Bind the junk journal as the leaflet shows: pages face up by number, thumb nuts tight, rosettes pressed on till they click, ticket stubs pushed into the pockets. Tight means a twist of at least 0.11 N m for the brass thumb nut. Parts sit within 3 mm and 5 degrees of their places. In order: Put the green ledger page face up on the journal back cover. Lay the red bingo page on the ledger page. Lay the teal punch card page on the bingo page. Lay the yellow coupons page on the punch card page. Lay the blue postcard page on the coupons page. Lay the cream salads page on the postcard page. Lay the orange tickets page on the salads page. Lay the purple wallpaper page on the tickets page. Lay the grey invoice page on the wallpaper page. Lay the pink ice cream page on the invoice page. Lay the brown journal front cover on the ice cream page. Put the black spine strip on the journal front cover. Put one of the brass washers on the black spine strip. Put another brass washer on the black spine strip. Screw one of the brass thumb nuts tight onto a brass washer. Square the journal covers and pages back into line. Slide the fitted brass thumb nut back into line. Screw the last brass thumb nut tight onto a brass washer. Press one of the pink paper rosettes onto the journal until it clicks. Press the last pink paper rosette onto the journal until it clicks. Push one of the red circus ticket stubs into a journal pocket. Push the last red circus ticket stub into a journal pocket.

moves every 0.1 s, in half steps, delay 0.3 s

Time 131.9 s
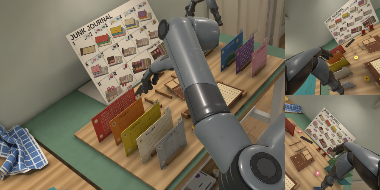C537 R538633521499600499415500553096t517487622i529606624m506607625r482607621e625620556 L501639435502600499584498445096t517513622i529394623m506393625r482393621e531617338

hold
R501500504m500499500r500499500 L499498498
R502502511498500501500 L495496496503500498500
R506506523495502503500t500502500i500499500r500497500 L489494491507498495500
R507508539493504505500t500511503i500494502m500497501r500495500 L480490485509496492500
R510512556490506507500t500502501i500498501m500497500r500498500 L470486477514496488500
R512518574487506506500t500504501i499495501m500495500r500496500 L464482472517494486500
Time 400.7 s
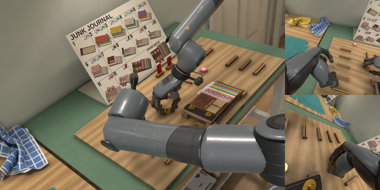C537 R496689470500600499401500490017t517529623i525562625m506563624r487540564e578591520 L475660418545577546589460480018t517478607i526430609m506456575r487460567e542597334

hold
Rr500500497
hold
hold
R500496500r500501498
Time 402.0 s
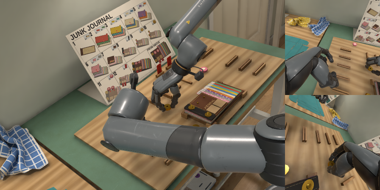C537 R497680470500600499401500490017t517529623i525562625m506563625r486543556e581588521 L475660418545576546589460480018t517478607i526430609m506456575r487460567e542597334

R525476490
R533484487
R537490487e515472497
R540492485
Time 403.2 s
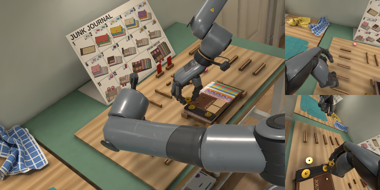C537 R516673463500600499401500490017t517529623i525562625m506563625r486543556e589575521 L475660418545577546589460480018t517478607i526430609m506456575r487460567e541597334

R502504499e499496496
hold
hold
hold
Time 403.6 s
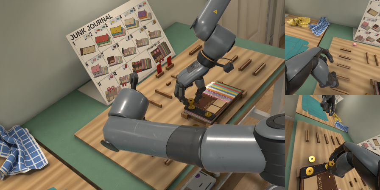C537 R517674462500600499401500490017t517529623i525562625m506563625r486543556e589574520 L475660418545577546589460480018t517478607i526430609m506456575r487460567e542597334

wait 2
R503502501
R502504499
R500504500
R500504500
hold
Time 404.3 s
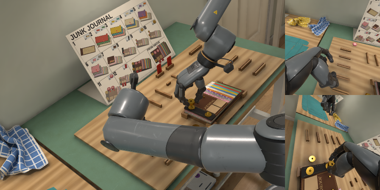C537 R517675462500600499401500490017t517529623i525562625m506563625r486543556e588574520 L475660418545577546589460480018t517478607i526430609m506456575r487460567e542597334

R500502500
R500504500
hold
hold
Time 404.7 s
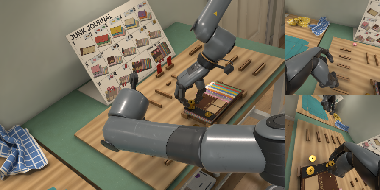C537 R517675462500600499401500490017t517529623i525562625m506563625r486543556e588574520 L475660418545577546589460480018t517478607i526430609m506456575r487460567e542597334

R501500502
hold
R500500500
Rt502511497i499492497m500493497
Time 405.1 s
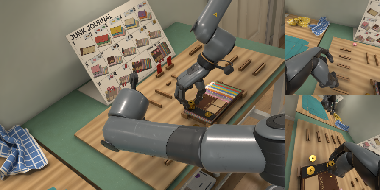C537 R517676462500600499401500490017t517529623i525562625m506563625r486543556e588575520 L475660418545577546589460480018t517478607i526430609m506456575r487460567e542597334

hold
hold
R500500500500508500500
R501500502498516501500
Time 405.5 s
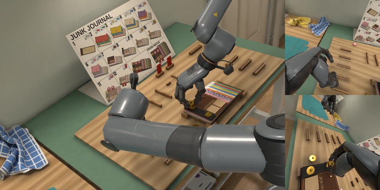C537 R517676462500600499401500490013t517531623i525560624m506561624r486543556e588575520 L475660418545577546589460480018t517478607i526430609m506456575r487460567e542597334

R500498500500526500500
R500498500500534500500
R499500498500544500500t500511497i500494499
R500500500500552500500t500513496i500493498m500494498
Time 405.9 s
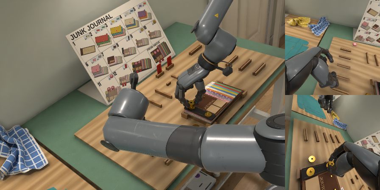C537 R517676462500600498400500501010t518532623i525559624m506560623r486543556e587574517 L475660418545577546589460480018t517478607i526430609m506456575r487460567e542597334

R500500500502554499500t501515495m500493497e480494453
R500498500502554499500t502516495i499492497m500492497
R500500500501556502500t502516495i499491497m500491496
R500500500501556502500
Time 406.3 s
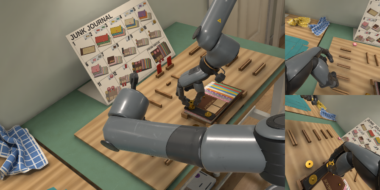C537 R517676463500600498407500537009t517533623i525558624m506560624r486543556e583573509 L475660418545577546589460480018t517478607i526430609m506456575r487460567e542597334

R498500501502554499500
R499500503502554499500
R501500502500554500500
R501500502500554500500
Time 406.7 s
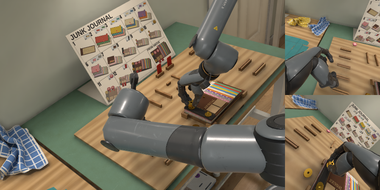C537 R517676463499600499430500572008t517534623i524558624m506559623r486543556e579575501 L475660418545577546589460480018t517478607i526430609m506456575r487460567e542597334

R501500502500554500500t502518494m500493497
R501500502500556500500
R501500502500556500500t502517494i499490497
R501500502500554500500e486524476
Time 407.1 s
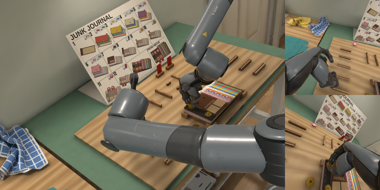C537 R517676463498600500470500596008t517534623i525558624m506559623r486543556e575579495 L475660418545577546589460480018t517478607i526430609m506456575r487460567e542597334

R501502502500554500500t502517494m500492497
R501502502500554500500
R501500502502554499500t502517494
R501500502500554500500
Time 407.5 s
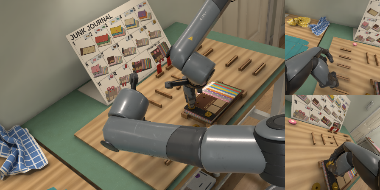C537 R518676463498600500507500600008t517534623i525559625m506559623r486543556e571584490 L475660418545577546589460480018t517478607i526430609m506456575r487460567e542597334

R501502502500554500500t502518494
R502502503499556498500i499488496
R504502502499556498500
R502502503500554500500m500491496
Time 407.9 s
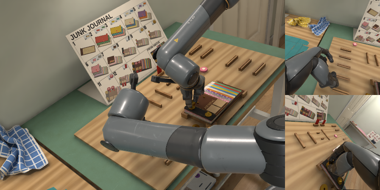C537 R518676463499600501547500588008t517534623i525559625m506559624r486543556e568591488 L475660418545577546589460480018t517478607i526430609m506456575r487460567e542597334

R502504503500554500500
R503502501500554500500
R503500501500554500500
R504500502500554500500i499489496
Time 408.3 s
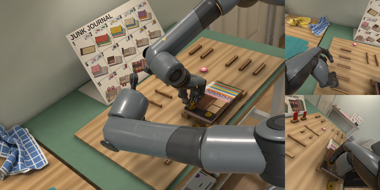C537 R518676463499600501579500562010t517532623i524558625m506559624r486543556e566598489 L475660418545577546589460480018t517478607i526430609m506456575r487460567e542597334

R504500502500548500500
R503500501500538500500e499508513
R503498501500528500500
R503498501500520500500m500492497
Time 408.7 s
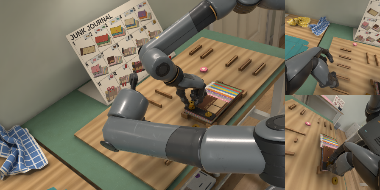C537 R518676463500600502596499526008t517533623i524558625m506557623r486543556e566604493 L474660418545576546589460480018t517478607i526430609m506456575r487460567e542597334

R503500501500510500500
hold
Rt501514496i499492497m500495498
R503502501500500500500t501517495i499491497m500493497
